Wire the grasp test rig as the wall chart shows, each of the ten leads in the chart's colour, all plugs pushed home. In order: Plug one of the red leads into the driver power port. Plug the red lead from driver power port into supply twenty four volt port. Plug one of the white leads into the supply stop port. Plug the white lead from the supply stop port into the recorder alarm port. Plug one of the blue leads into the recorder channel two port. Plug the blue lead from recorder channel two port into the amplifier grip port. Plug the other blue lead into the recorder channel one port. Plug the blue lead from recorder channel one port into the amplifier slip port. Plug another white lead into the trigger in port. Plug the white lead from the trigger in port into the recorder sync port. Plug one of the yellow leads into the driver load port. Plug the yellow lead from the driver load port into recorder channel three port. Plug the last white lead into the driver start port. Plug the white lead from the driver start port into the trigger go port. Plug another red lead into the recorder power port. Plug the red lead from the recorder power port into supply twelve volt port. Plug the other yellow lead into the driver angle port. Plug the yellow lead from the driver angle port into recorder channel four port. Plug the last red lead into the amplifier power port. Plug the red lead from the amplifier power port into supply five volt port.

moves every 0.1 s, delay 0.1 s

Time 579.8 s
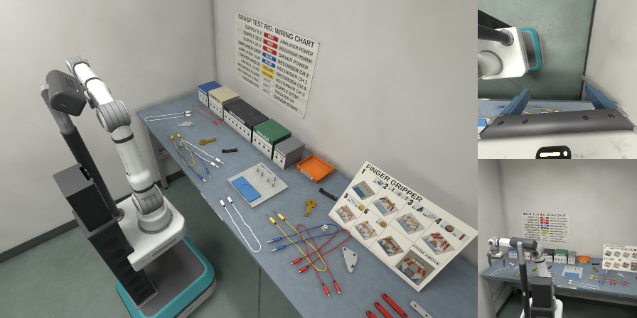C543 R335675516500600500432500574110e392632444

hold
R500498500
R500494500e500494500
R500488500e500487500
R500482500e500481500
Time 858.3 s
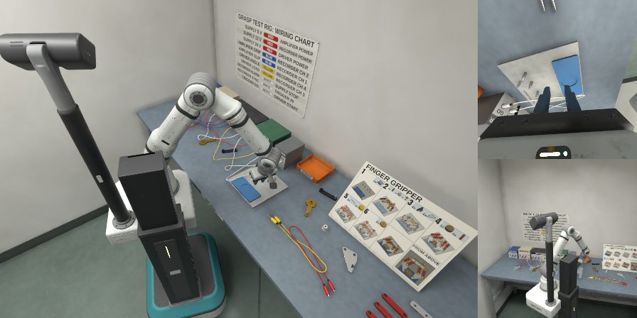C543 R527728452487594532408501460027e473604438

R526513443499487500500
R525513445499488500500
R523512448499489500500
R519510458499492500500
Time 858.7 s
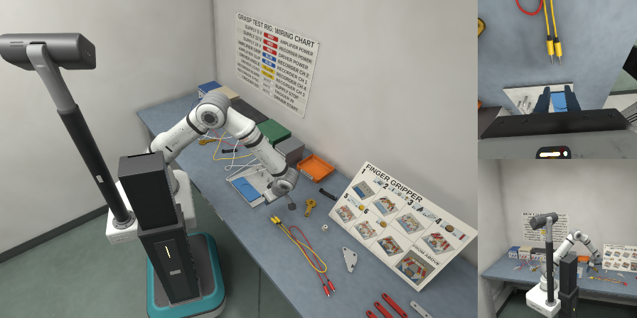C543 R538733427481594530417501444027e483614426

R514508469499495500500
R508504484499497500500
hold
R500500500
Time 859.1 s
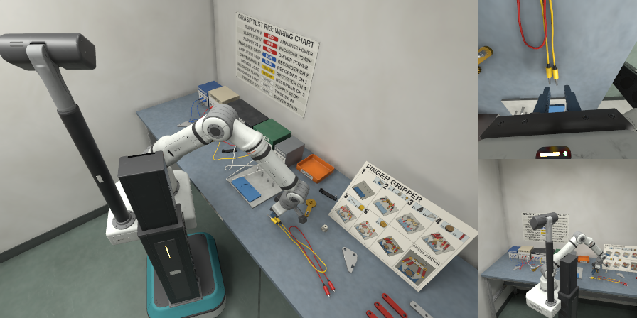C543 R544737413479594527423501437027e489621419

hold
hold
hold
hold
R492508508
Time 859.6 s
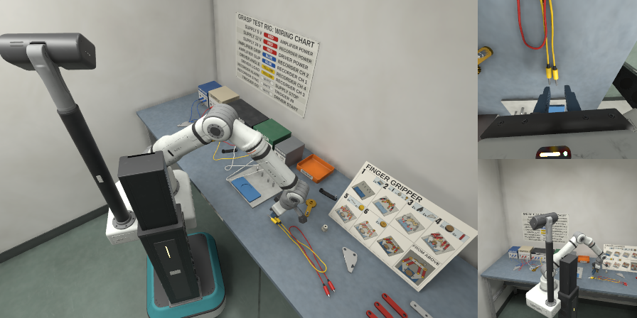C543 R544737413479594527423501437027e489621419

R485517514
R484522515499501500500
R488524511
R493522506
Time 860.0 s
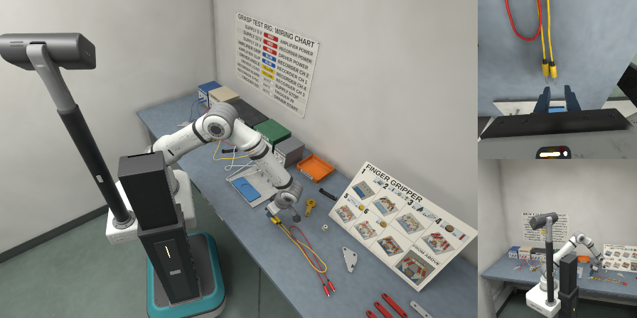C543 R539743418479594527422500437027e489621421

R498517502
R500513500
R500510500
R502506502
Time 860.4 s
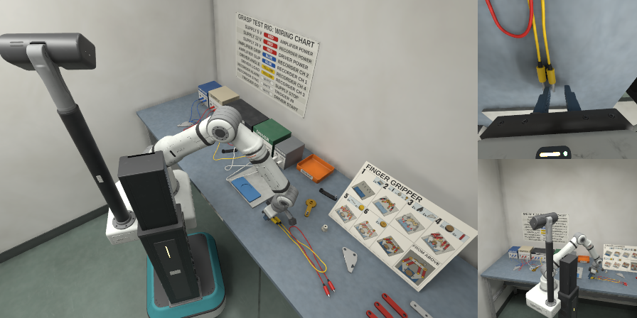C543 R537751419479594526422500437027e492625421

R505501504
R507500506
R508500506
R506500502
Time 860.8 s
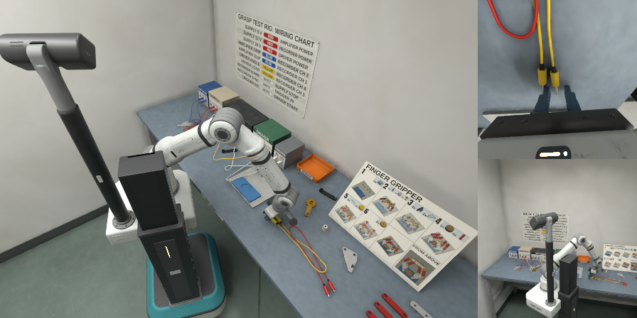C543 R539753421479594526422500437027e493626422

R503500496
R502500490
R503499486
R505500485
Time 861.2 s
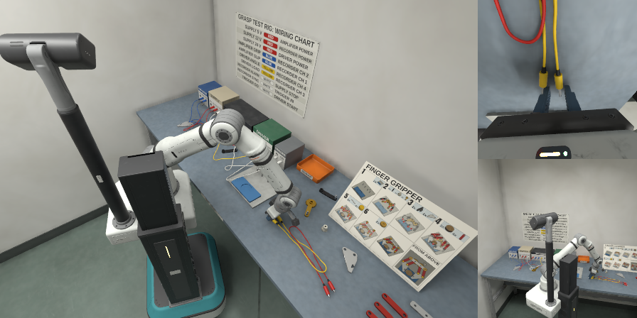C543 R541753419479594526422500437027e494628421

R506501487
R505502491
R503502496
R502502499
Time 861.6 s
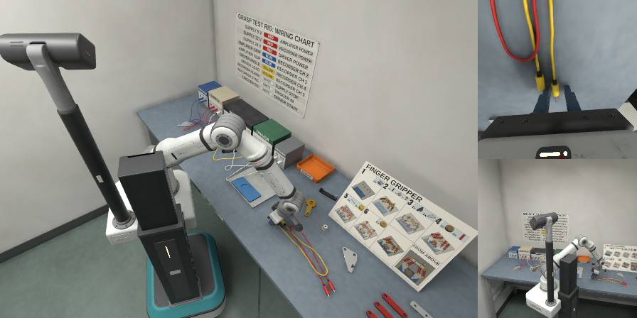C543 R543753414479594527422500437027e495630418

hold
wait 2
R501501499499500500473
hold
hold
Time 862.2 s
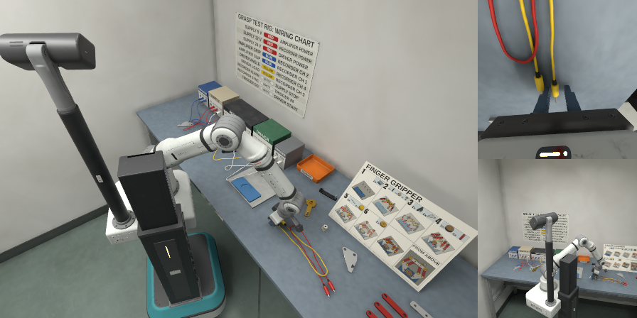C543 R543753414478594527422500437028e495630418

R500501499
hold
hold
R500501500500500500500
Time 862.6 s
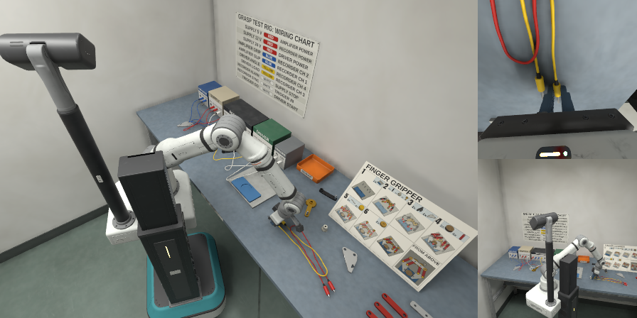C543 R544753414479594526422500437012e495630418

hold
hold
R500501500500500500510
R500501500500500500507
hold
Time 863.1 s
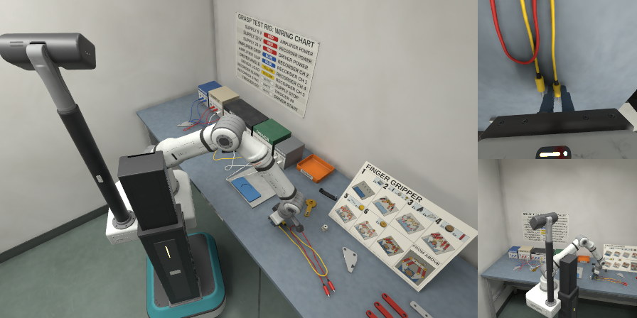C543 R544753414479594527422500437012e495630418

hold
hold
R500501501
R501501500
R502500498
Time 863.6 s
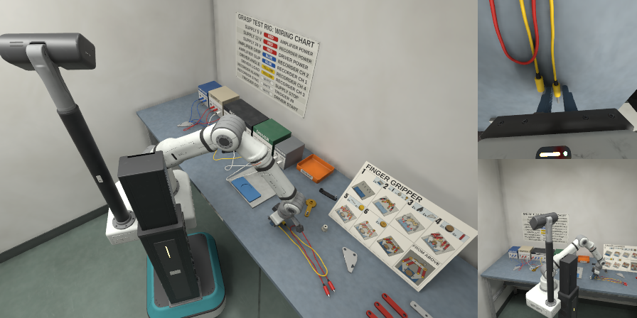C543 R544753413479594527422500437019e495630418

R503500497
R503500497
R503500497
hold
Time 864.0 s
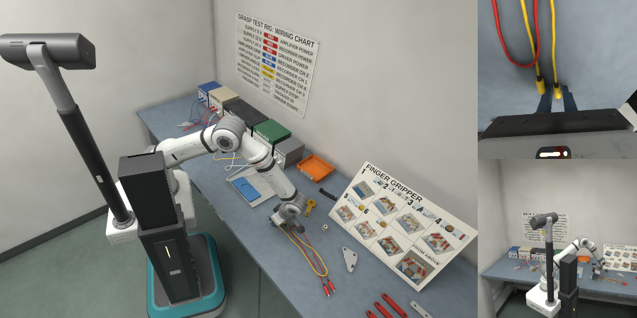C543 R545753412479594527422500437019e496631417

R500501500
R500501500499500500480
hold
R500501500500500500500
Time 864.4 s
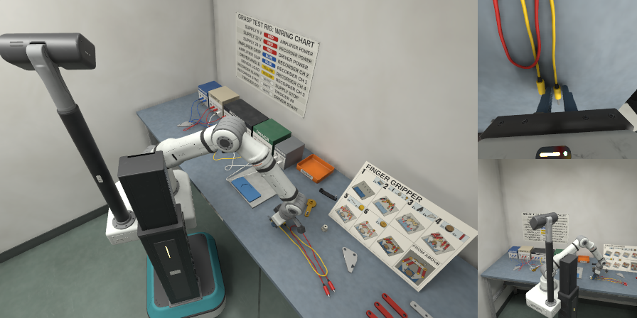C543 R545753412479594526422500437016e496631417

hold
hold
hold
R499485500
R500468500500502500500
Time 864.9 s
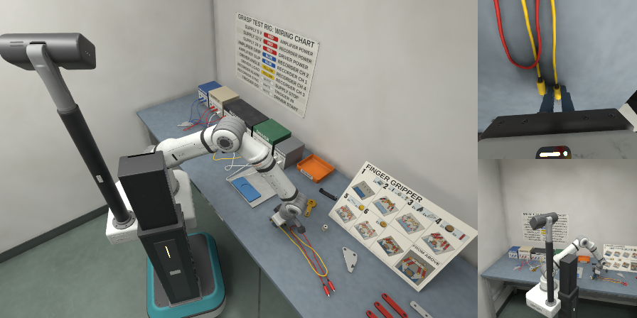C543 R545753412479594526422500437012e496631417

R502453501500505500500
R504446501500509500500
R508442501500512500500
R509440501500513501500
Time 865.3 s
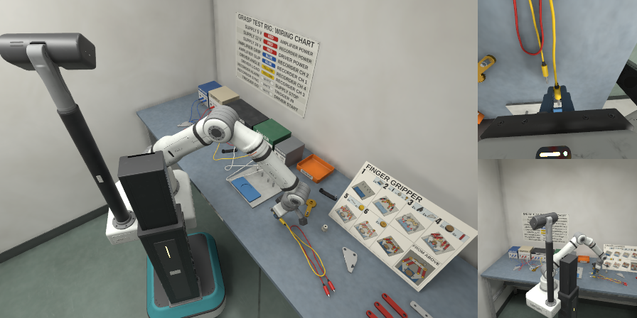C543 R546738412480594527419500441012e488621419

R512441500500514501500
R514442500501514500500
R515442501501514500500
R516442501500514500500
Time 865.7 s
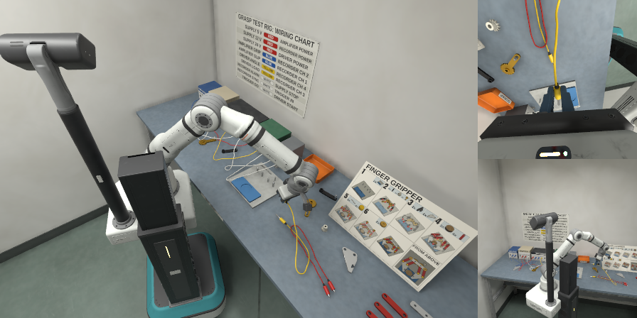C543 R551708412487594531408500461012e479612421

R518442501500514500500
R519442500500514500500
R518442500500514500500
R517443500500514499500
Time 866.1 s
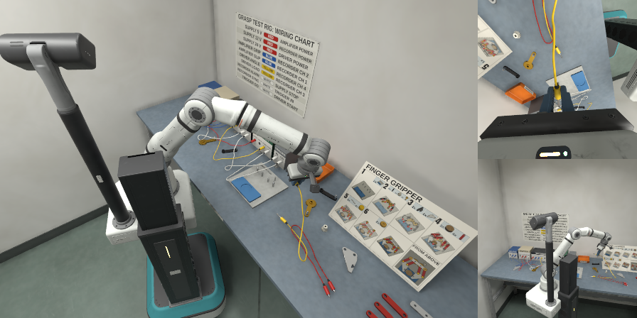C543 R558686412493594533402500480012e476608422

R515442501500514495500
R514441500500514492500
R512440500499514488500
R511441500499514485500
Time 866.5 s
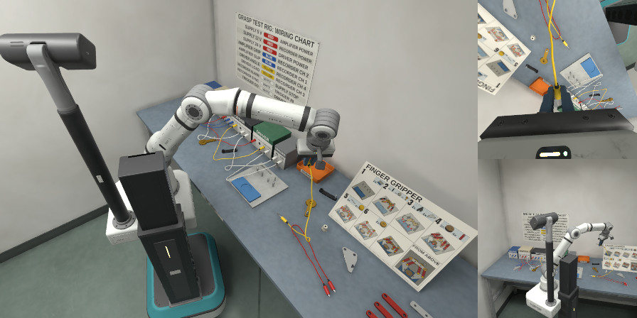C543 R565660412505594533400505501012e473606423

R509439501500514483500
R507441500500513483500
R505453499500510486500
R503466500501507490500
